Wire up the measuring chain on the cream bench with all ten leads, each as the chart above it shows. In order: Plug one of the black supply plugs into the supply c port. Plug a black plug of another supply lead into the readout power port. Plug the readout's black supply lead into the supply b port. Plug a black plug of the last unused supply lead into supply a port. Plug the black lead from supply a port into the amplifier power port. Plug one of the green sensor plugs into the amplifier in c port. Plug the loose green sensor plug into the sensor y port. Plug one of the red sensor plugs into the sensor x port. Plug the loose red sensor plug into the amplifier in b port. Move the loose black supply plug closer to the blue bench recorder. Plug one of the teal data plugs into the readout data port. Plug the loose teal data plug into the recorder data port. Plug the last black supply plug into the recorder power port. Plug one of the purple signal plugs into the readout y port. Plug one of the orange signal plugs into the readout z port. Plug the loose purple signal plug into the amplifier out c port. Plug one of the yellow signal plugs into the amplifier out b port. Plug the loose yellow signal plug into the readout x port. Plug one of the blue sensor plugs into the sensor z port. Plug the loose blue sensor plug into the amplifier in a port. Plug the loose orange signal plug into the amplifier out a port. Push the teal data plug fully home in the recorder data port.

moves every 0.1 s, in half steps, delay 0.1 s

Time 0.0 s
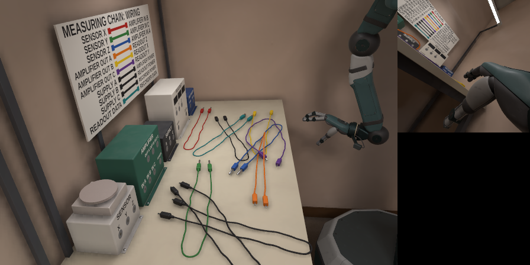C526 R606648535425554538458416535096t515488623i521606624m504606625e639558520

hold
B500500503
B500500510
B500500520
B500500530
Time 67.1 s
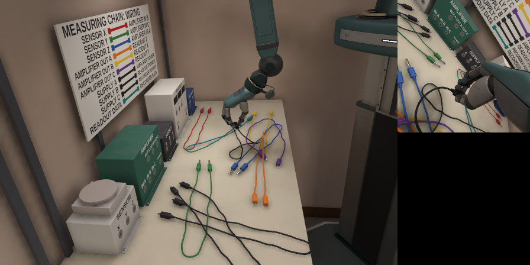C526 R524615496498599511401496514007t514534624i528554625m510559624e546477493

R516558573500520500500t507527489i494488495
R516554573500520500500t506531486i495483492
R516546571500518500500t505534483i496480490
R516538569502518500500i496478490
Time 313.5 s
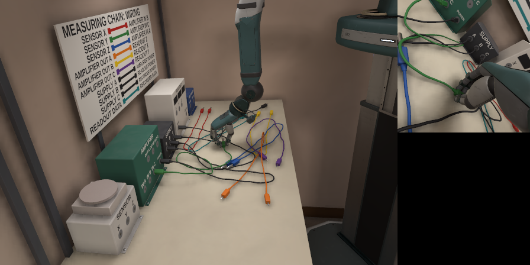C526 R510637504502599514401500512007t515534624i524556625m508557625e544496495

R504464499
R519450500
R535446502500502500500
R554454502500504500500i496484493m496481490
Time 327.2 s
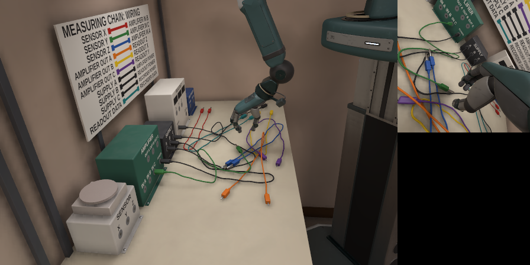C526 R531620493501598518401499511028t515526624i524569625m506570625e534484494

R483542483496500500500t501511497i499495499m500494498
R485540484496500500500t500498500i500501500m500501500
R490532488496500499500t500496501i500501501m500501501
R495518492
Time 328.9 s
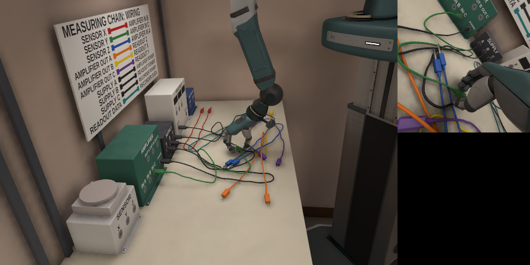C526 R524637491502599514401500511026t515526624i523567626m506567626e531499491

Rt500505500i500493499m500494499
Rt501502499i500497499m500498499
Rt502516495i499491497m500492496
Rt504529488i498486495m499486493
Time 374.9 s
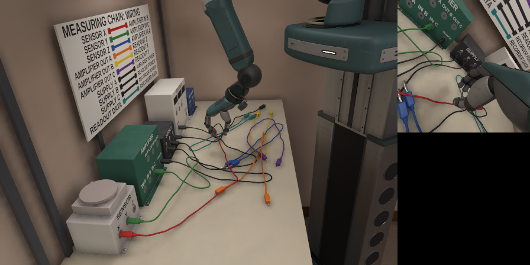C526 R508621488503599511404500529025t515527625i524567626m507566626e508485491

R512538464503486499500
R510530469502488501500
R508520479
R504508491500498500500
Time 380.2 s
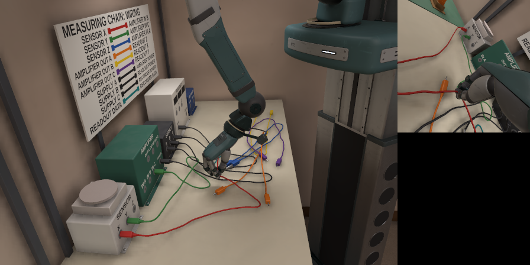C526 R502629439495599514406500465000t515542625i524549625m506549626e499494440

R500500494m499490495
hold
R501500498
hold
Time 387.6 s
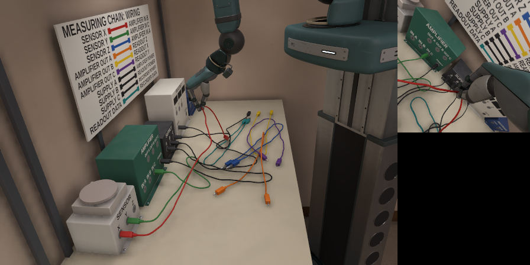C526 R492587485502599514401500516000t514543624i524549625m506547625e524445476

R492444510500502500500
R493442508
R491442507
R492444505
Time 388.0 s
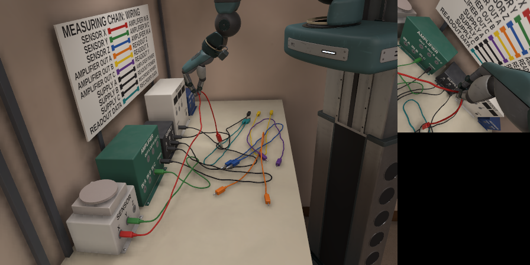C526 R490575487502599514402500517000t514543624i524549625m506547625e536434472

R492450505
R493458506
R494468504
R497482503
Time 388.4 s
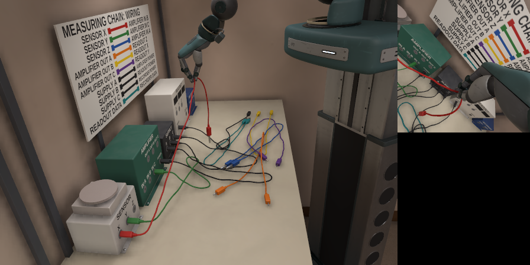C526 R489564488503599514402500518000t514543624i524549625m506547625e545429469

hold
hold
hold
hold
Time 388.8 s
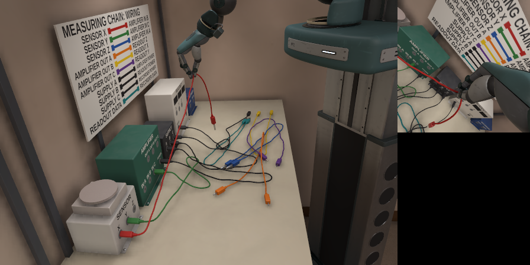C526 R489563488503599514402500518000t514543624i524549625m506547625e546428469

hold
hold
hold
hold
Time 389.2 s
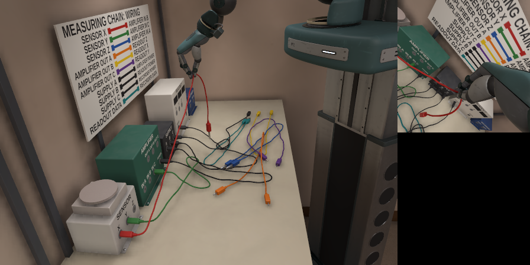C526 R489563488503599514402500518000t514543624i524549625m506547625e546428469

hold
hold
hold
hold
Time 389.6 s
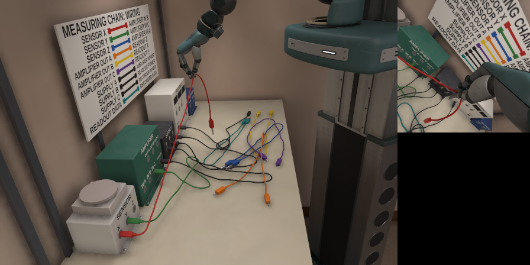C526 R489563488503599514402500518000t514543624i524549625m506547625e546428469

hold
hold
hold
hold
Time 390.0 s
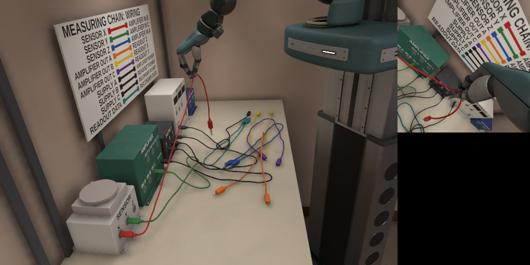C526 R489563488503599514402500518000t514543624i524549625m506547625e546428469

hold
hold
hold
hold
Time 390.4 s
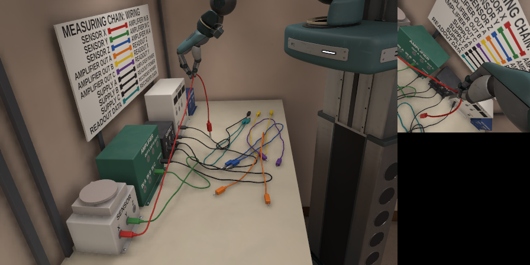C526 R489563488503599514402500518000t514543624i524549625m506547625e546428469

hold
hold
hold
hold
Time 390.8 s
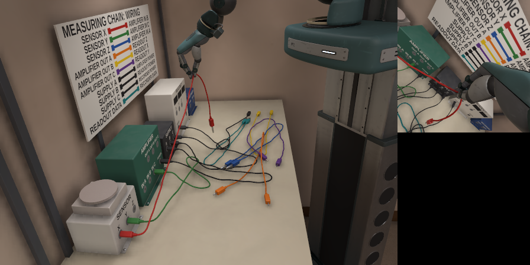C526 R489563488503599514402500518000t514543624i524549625m506547625e546428469

hold
hold
hold
hold
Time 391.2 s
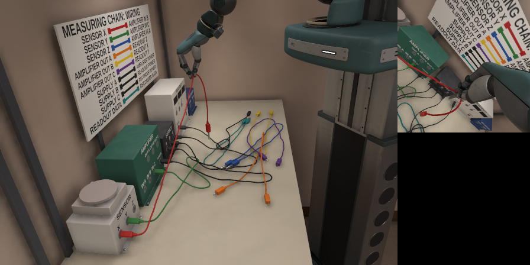C526 R489563488503599514402500518000t514543624i524549625m506547625e546428469

hold
hold
hold
hold
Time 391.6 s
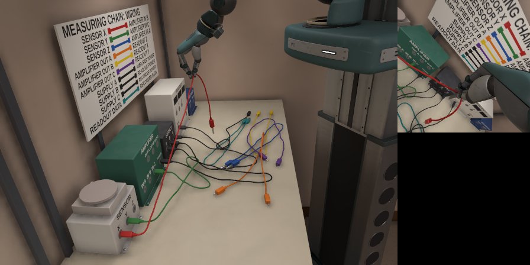C526 R489563488503599514402500518000t514543624i524549625m506547625e546428469

hold
hold
hold
hold
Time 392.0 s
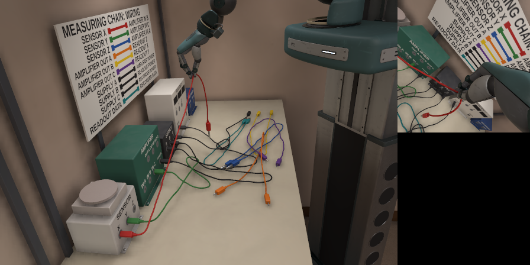C526 R489563488503599514402500518000t514543624i524549625m506547625e546428469

hold
hold
hold
hold
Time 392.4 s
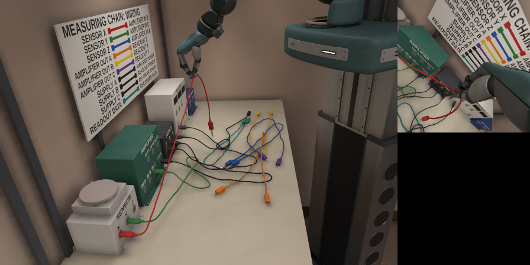C526 R489563488503599514402500518000t514543624i524549625m506547625e546428469

hold
hold
hold
hold
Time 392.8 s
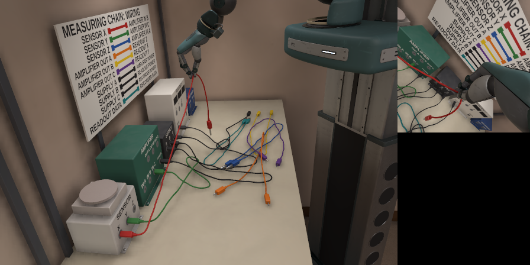C526 R489563488503599514402500518000t514543624i524549625m506547625e546428469

hold
hold
hold
hold
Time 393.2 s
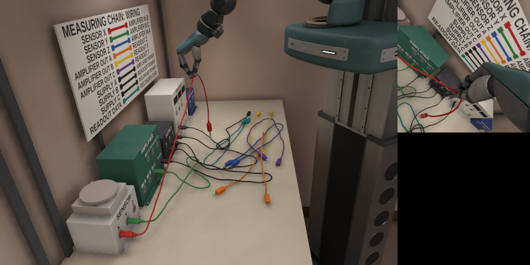C526 R489563488503599514402500518000t514543624i524549625m506547625e546428469

hold
hold
hold
hold
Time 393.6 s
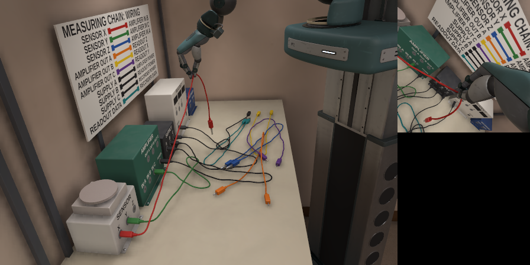C526 R489563488503599514402500518000t514543624i524549625m506547625e546428469

hold
hold
hold
hold
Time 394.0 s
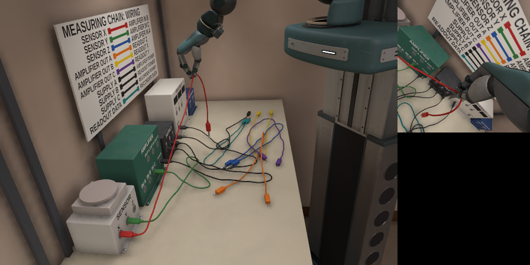C526 R489563488503599514402500518000t514543624i524549625m506547625e546428469

hold
hold
hold
hold
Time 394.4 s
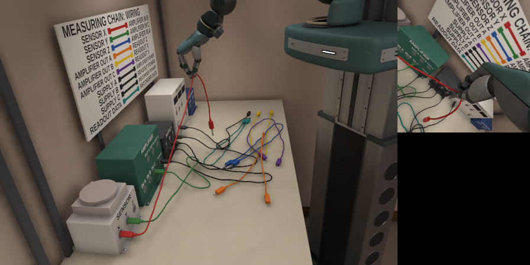C526 R489563488503599514402500518000t514543624i524549625m506547625e546428469

hold
hold
hold
hold
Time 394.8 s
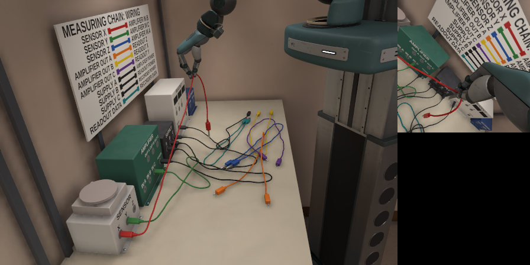C526 R489563488503599514402500518000t514543624i524549625m506547625e546428469

hold
hold
hold
hold
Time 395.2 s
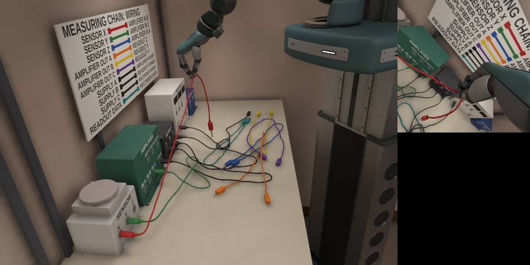C526 R489563488503599514402500518000t514543624i524549625m506547625e546428469

R498502478500494500500
R495504453500488500500
R493506431500480500500
R491508413500476500500
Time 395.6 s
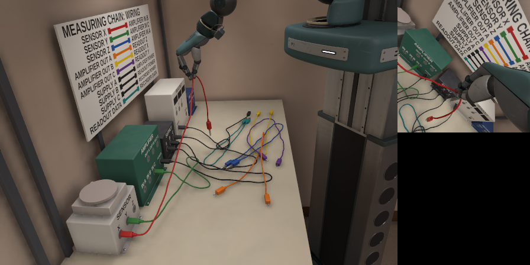C526 R488564482502599514401500511000t514543624i524549625m506547625e544428465

R488508403500472500500
R488508399500472500500
R487508394498472499500
R488508392498470499500
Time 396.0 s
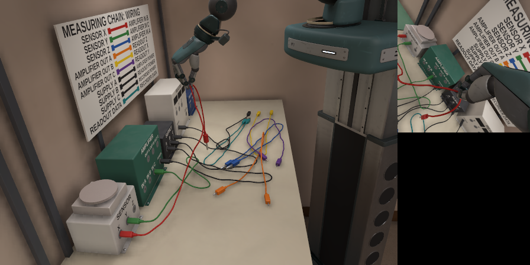C526 R485565462499599514400500490000t515543624i524549625m506547625e541429457

R490510393499470502500
R494512395497472501500
R500516399498474499500
R510520403498474499500
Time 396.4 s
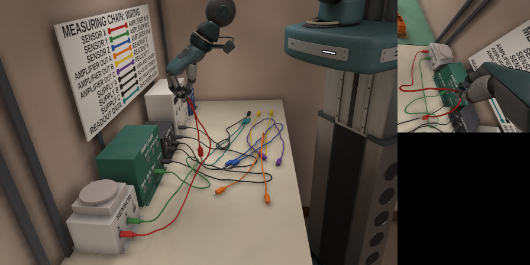C526 R483567443496599514404500472000t515543624i524549625m506547625e539431450

R523526408497474501500
R531530413497476501500
R539534416498476499500
R540536419498476499500
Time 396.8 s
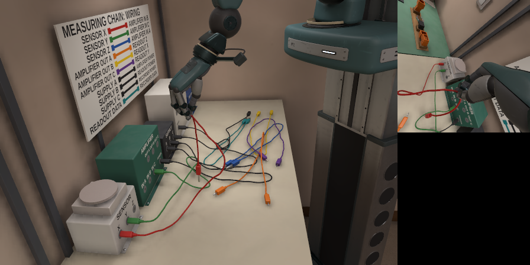C526 R488574422493599512412500452000t515543624i524549625m506547625e534436438

R540536419500474500500
R540536419500474500500
R540536423498478499500
R536536430498480499500
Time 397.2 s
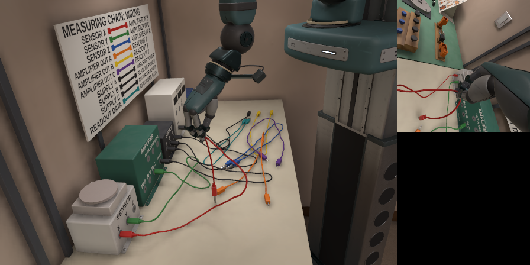C526 R496582406491599511423500437000t515543624i524549625m506547625e531443425

R531540441498482499500
R527542453497486501500
R521542461498488499500
R519544467500490500500
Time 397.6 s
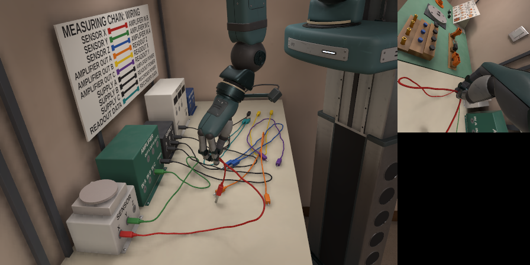C526 R502590395490599509431500428000t515543624i524549625m506547625e528451415

R516544470500490500500
R518544470500492500500
R518542470498492499500
R518542470500492500500
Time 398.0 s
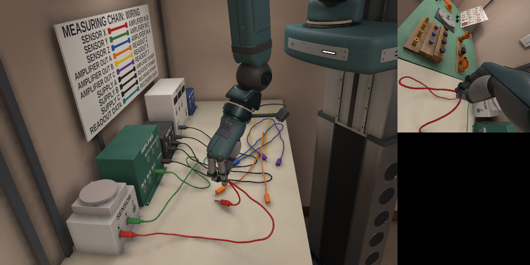C526 R506600388489599509436500423000t515543624i524549625m506547625e526461407

R518542470500490500500
R520542471499490502500
R522542472497490501500
R524540471500490500500
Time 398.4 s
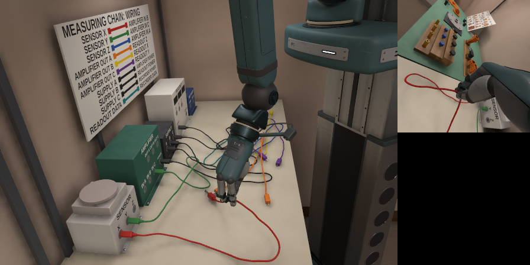C526 R509610382488599508442500419000t515543624i524549625m506546625e526470400

R524540471500490500500
R526540471500490500500
R526538471500490500500
R524538471498490499500
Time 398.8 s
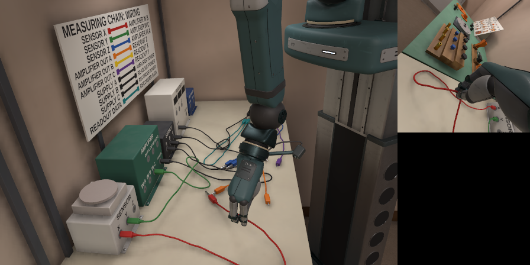C526 R514618376488599507448500415000t515543624i524549625m506546625e528477395

R524538471498490499500
R523536473500490500500
R519528478500492500500
R517522483
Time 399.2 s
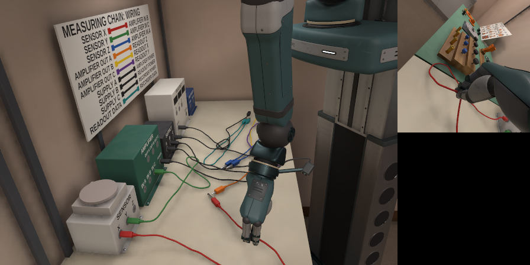C526 R519627370487599506455500411000t515543624i524550625m506546625e532487388

R510512491498498499500
hold
hold
hold
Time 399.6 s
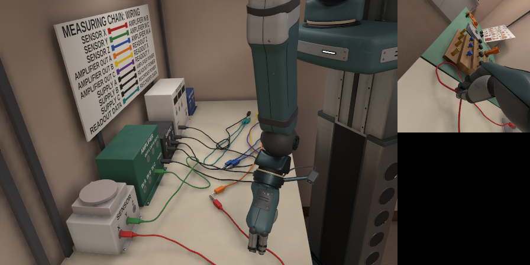C526 R521629368487599505456499410000t515543624i524550625m506546625e533489387

R500506500t504532483i494484493m498487491
R500514500t502509495i499501499m500504498
R500518500t500483500i500519501m501522501
R500520500t500473501i499526500m501532503
R500520500t499470501i500521498m500526501
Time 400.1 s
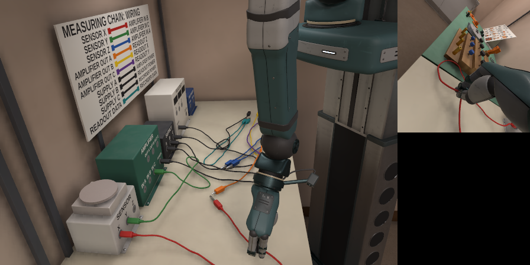C526 R521632368487599505456499410006t516538623i525559627m507559625e532492386

R500516500t499484500i499514498m499512499
Rt500495500i499506500
R500502500
hold
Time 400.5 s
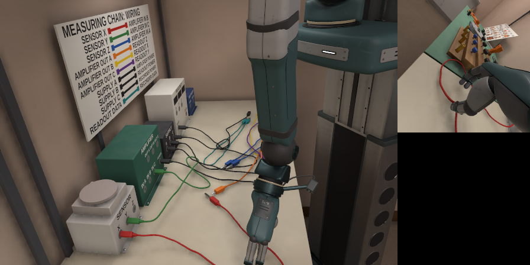C526 R521635368487599505456499410047t515516625i524578626m506578625e532495386

Ri500499500
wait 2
R505496510
R508490518t500501500
R509476521500500500500t500509499i500495499m500496499
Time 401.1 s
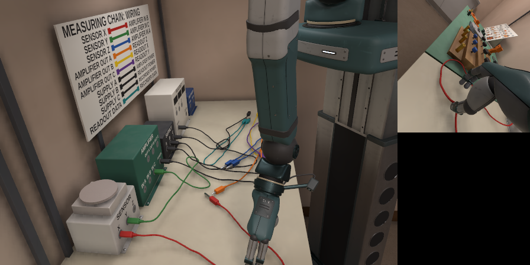C526 R522634370487599506456499410046t515516625i524577626m506578625e532494387

R509460521500502500500t500503500i500497500m500496500
R504448523500504500500t500512498i499494499m500494499
R494440526500506500500t500502500i500496500m500497500
R480444541500512500500t500506499m500497500
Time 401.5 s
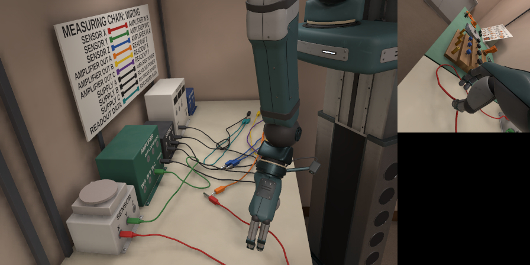C526 R523623375487599506453499411031t515526624i523571625m506572625e531483389

R466454560500518500500t501516496i499492499m500492498
R453464576501524498500t500503500i500499500m500498500
R446474584503528499500t500493502i500502501m500501501
R453482576500526500500i501504501
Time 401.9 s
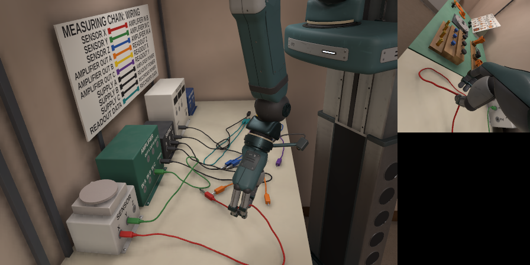C526 R514615390489599508439500421024t516530623i523568625m506569625e523475401

R462486560499520502500
R477492536502512501500
hold
hold
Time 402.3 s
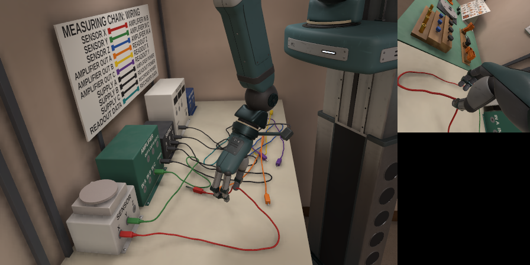C526 R509613398490599509431499427032t515523625i524570626m506570625e518474407

hold
hold
hold
R505506487500496500500
R510512474500492500500
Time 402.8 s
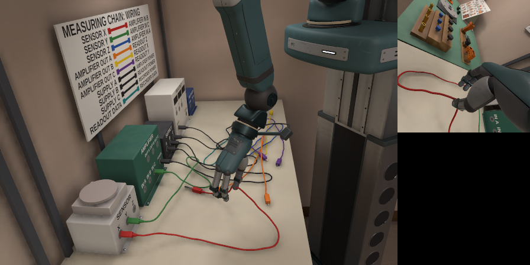C526 R509613397489599509432500427032t515523625i524570626m506570625e519474407

R513516460500488500500
R519518452500484500500
R522520449500484500500
R522522449501484498500t500495500i500505500m500505500
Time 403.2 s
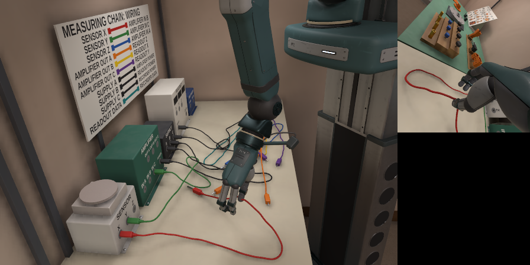C526 R513617388488599508440500420032t515523625i524570626m506570625e523478400

R529520460507486492500t500483500i500517500m500517500
R534516474514488486500t500482500i500518500m500518500
R540514492521490478500
R545510507530492473500t500498500i500501500m500501500
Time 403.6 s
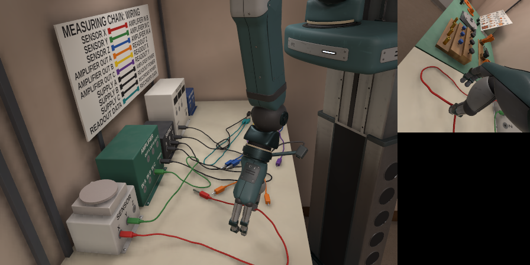C526 R520621382497598518449514415067t515506625i524588626m506588625e528477394

R547502518533494470500t500495500i500504500m500504500
R544492524536496469500
R540480529535498471500
R536470529532498472500
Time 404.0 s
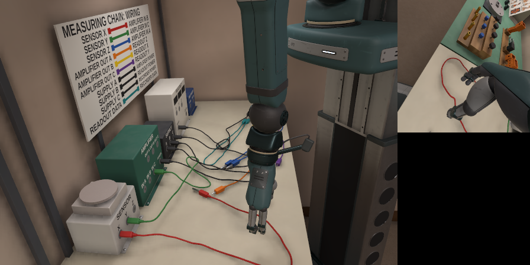C526 R530620389517589542458545421075t515502625i524592626m506591625e532472394

R525462525528498479500
R514454518519500484500
R504444512513502490500
R497440507507504494500
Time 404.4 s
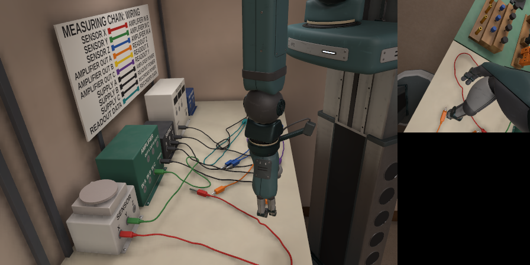C526 R534610393527579555465562429075t515501625i524592626m506592625e535463397

R494448504
R492462503
R496478500
hold
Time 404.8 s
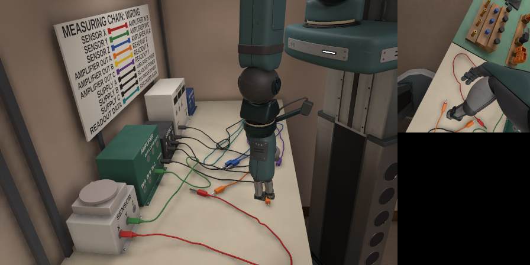C526 R533601394529578556465563430075t515501625i524592626m506592625e537456401

hold
hold
R478508519493510506500t500503500i500495500m500494500
R452518541484520513500t500509500i500489500m500488500
R429528561478526524500i500489500m500488500
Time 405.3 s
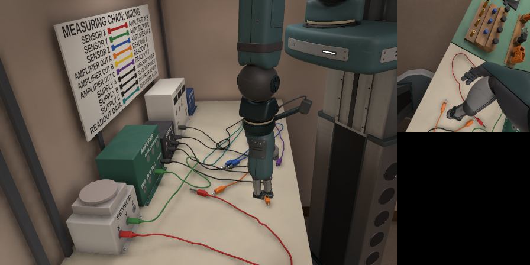C526 R530602396529581551460559430071t515503625i524589626m506588625e532456404

R416534573475530531500t500509500i500489500m500488500
R407538580475534536500t500508500i500488500m500488500
R403540585479534539500t500508500i500489500m500495500
R402540586482530542500t500509500m500495500
